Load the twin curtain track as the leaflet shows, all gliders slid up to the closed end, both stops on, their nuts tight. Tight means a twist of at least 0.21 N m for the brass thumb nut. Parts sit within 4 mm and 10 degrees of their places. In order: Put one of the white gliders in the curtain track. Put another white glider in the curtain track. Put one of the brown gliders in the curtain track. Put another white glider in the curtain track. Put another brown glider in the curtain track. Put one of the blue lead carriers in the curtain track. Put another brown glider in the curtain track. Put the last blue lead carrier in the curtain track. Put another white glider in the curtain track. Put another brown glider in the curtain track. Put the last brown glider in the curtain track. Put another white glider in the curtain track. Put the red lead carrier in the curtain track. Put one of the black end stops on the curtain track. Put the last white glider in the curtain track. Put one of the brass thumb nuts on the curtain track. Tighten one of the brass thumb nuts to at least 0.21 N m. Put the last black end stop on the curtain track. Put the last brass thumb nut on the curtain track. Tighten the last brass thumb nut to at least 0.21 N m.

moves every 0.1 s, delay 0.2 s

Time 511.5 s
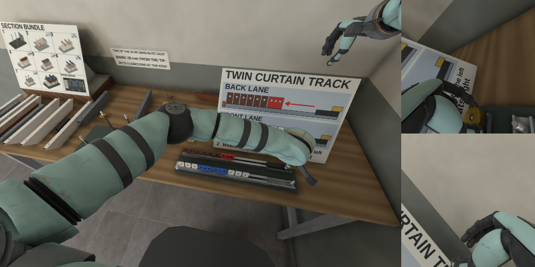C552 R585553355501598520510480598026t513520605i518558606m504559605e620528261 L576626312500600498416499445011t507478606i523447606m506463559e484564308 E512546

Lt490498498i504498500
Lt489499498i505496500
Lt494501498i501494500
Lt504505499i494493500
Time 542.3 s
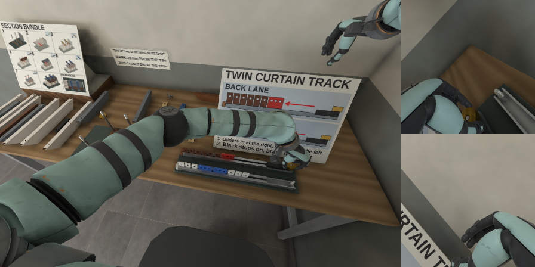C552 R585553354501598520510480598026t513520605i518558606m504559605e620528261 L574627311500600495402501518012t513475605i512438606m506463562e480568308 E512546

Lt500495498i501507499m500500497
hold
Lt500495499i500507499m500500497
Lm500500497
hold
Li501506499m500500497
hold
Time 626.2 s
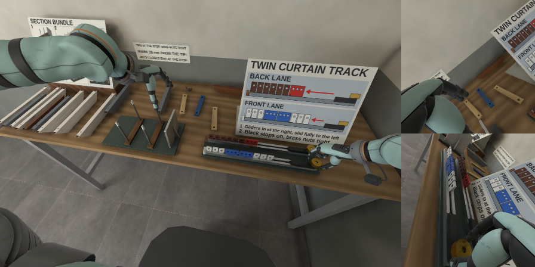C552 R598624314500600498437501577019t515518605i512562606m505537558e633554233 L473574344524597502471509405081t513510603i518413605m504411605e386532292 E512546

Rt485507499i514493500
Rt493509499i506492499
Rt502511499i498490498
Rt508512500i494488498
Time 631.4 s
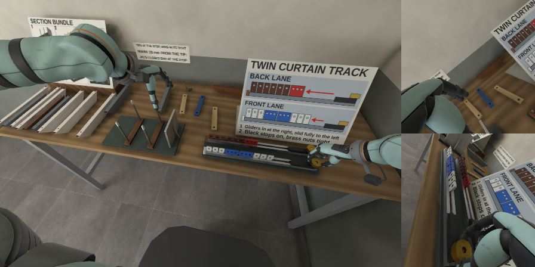C552 R598625314500600498437501577013t506522605i519558606m505537558e633554233 L473574344524597502471509405081t513510603i518413605m504411605e386532292 E512546

Rt505500500i497500500
Rt503497500i499503500
Rt501496500i499504500
Rt497497500i503503500
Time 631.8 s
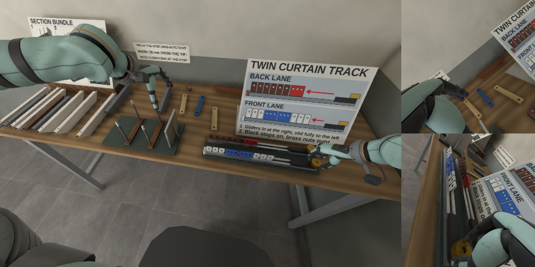C552 R598625314500600498437501577017t514520605i512561606m505537558e633554233 L473574344524597502471509405081t513510603i518413605m504411605e386532292 E512546

Rt489499500i509500500
Rt484504500i515496500
Rt484507499i515493500
Rt491509499i508492499
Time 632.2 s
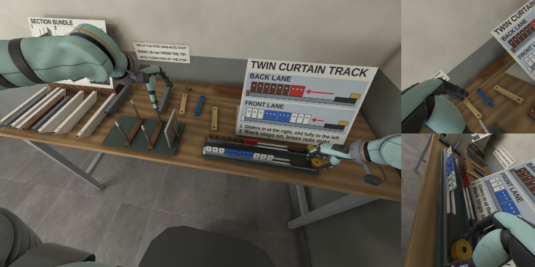C552 R598625314500600498437501577020t508517605i518563606m505537558e633554233 L473574344524597502471509405081t513510603i518413605m504411605e386532292 E512546

Rt501510500i500490499
Rt507512500i494488498
Rt509511499i493489497
Rt510508500i495492498
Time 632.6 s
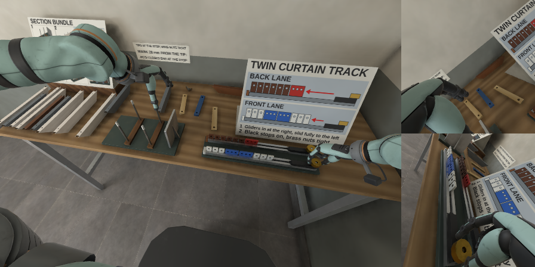C552 R598625314500600498437501577006t498526605i528553605m505537558e633554233 L473574344524597502471509405081t513510603i518413605m504411605e386532292 E512546

Rt510507499i494493497
Rt511507499i494493497
Rt512507498i493493497
Rt512508498i492492497
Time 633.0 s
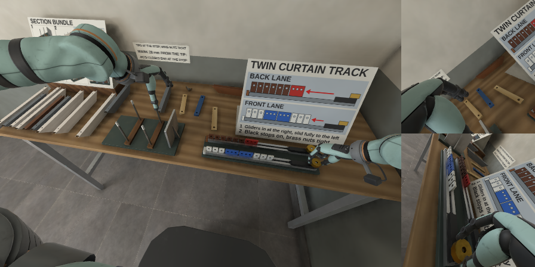C552 R598625314500600498437501577007t500525605i525554605m505537558e633554233 L473574344524597502471509405081t513510603i518413605m504411605e386532292 E512546

Rt513509497i492492497
Rt512510497i493490497
Rt511511497i495489497
hold
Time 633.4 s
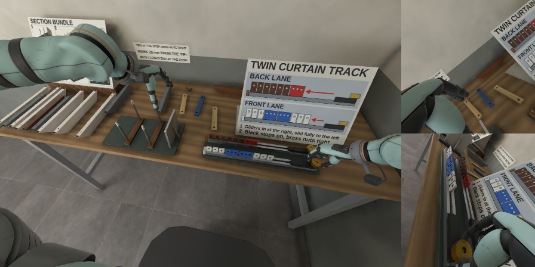C552 R598625314500600498436501577014t508521605i517558606m505537558e633554233 L473574344524597502471509405081t513510603i518413605m504411605e386532292 E512546

Rt504498500i498502500
Rt502496500i499504500
Rt499496500i501504500
R500499499t492498500i507502500
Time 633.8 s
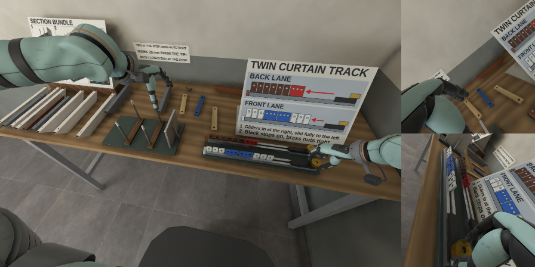C552 R598625314500600498437501577017t515519605i512561606m505537558e633554233 L473574344524597502471509405081t513510603i518413605m504411605e386532292 E512546

Rt485502500i513498500
Rt483506500i516493500
Rt488508500i511492500
Rt497510499i503491499
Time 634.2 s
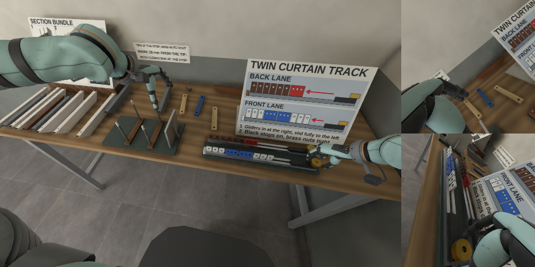C552 R598625314500600498437501577019t505518605i522562606m505537558e633554233 L473574344524597502471509405081t513510603i518413605m504411605e386532292 E512546

Rt505512499i496489498
Rt509512499i493488497
Rt510507500i494491498
Ri494492498
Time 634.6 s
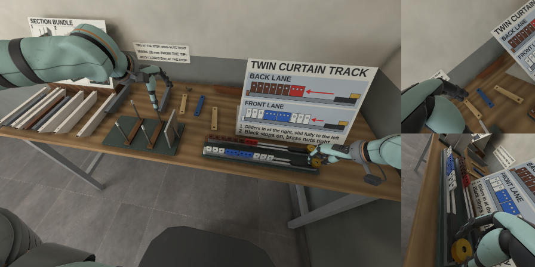C552 R598625314500600498437501577005t498527605i528553605m505537558e633554233 L473574344524597502471509405081t513510603i518413605m504411605e386532292 E512546

Rt510506499i493492497
Rt511507499i493493497
Rt512507498i492493497
Rt512508498i492492497
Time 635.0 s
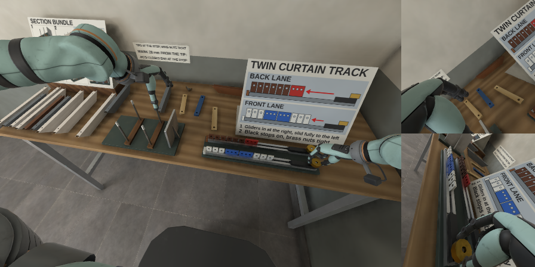C552 R598625314500600498437501577008t501525605i525555606m505537558e633554233 L473574344524597502471509405081t513510603i518413605m504411605e386532292 E512546

Rt512510497i492491497
Rt511511497
Rt509512497
Rt505499500i498500500
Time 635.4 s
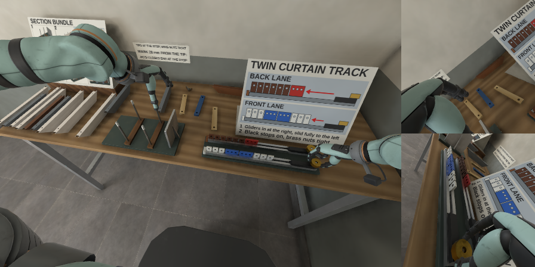C552 R598625314500600498436501577014t509521605i515559606m505537558e633554233 L473574344524597502471509405081t513510603i518413605m504411605e386532292 E512546

Rt502496500i498503500
Rt501496500i499504500
Rt495497500i503502500
Rt488500500i511499500
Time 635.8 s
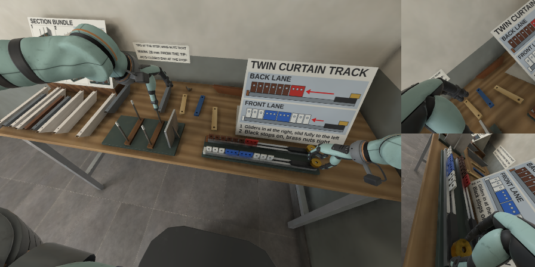C552 R598625314500600498437501577018t515519605i512561606m505537558e633554233 L473574344524597502471509405081t513510603i518413605m504411605e386532292 E512546

Rt483505500i515495500
Rt485508499i514493500
Rt494509499i507492499
Rt503511500i499490499
